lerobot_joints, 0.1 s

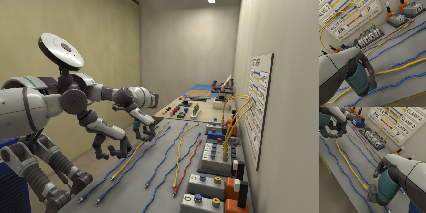R joints 128 78 -83 124 81 -63 24, 659 -312 78, -1 0 -100, 91 42 0, 13, tips 24 35 133, 26 82 135, 9 54 93. L joints 115 30 -75 124 46 -105 87, 668 -24 40, 4 0 -100, -100 -8 -4, 0, tips 25 -48 134, 28 -66 137, 9 -54 81. Torso joints 280. Base. Camera 1027 -892 433, -30 93 -22, 95 32 1
{"right_j1.pos": 128.0, "right_j2.pos": 77.9, "right_j3.pos": -83.4, "right_j4.pos": 123.7, "right_j5.pos": 81.1, "right_j6.pos": -62.6, "right_j7.pos": 24.2, "right_grip.pos": 11, "right_thumb_x.pos": 24.1, "right_thumb_y.pos": 34.6, "right_thumb_z.pos": 133.1, "right_index_x.pos": 26.0, "right_index_y.pos": 81.8, "right_index_z.pos": 135.2, "right_middle_x.pos": 8.9, "right_middle_y.pos": 54.0, "right_middle_z.pos": 92.8, "left_j1.pos": 114.7, "left_j2.pos": 29.7, "left_j3.pos": -75.2, "left_j4.pos": 124.1, "left_j5.pos": 45.9, "left_j6.pos": -104.7, "left_j7.pos": 87.4, "left_grip.pos": 0, "left_thumb_x.pos": 24.6, "left_thumb_y.pos": -47.8, "left_thumb_z.pos": 134.1, "left_index_x.pos": 27.9, "left_index_y.pos": -66.1, "left_index_z.pos": 136.7, "left_middle_x.pos": 8.8, "left_middle_y.pos": -54.3, "left_middle_z.pos": 80.6, "t1.pos": 279.8, "forward.pos": 0.0, "left.pos": 0.0, "turn_left.pos": 0.0}

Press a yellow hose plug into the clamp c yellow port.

{"right_j1.pos": 128.0, "right_j2.pos": 77.4, "right_j3.pos": -83.4, "right_j4.pos": 124.0, "right_j5.pos": 80.7, "right_j6.pos": -62.7, "right_j7.pos": 25.0, "right_grip.pos": 11, "right_thumb_x.pos": 24.8, "right_thumb_y.pos": 35.1, "right_thumb_z.pos": 133.1, "right_index_x.pos": 26.1, "right_index_y.pos": 81.4, "right_index_z.pos": 135.2, "right_middle_x.pos": 8.9, "right_middle_y.pos": 54.0, "right_middle_z.pos": 93.0, "left_j1.pos": 121.2, "left_j2.pos": 29.8, "left_j3.pos": -75.8, "left_j4.pos": 122.7, "left_j5.pos": 52.4, "left_j6.pos": -103.5, "left_j7.pos": 86.8, "left_grip.pos": 0, "left_thumb_x.pos": 25.3, "left_thumb_y.pos": -56.0, "left_thumb_z.pos": 129.9, "left_index_x.pos": 29.4, "left_index_y.pos": -57.3, "left_index_z.pos": 131.4, "left_middle_x.pos": 8.8, "left_middle_y.pos": -55.3, "left_middle_z.pos": 79.3, "t1.pos": 279.7, "forward.pos": -0.1, "left.pos": 0.0, "turn_left.pos": 0.0}
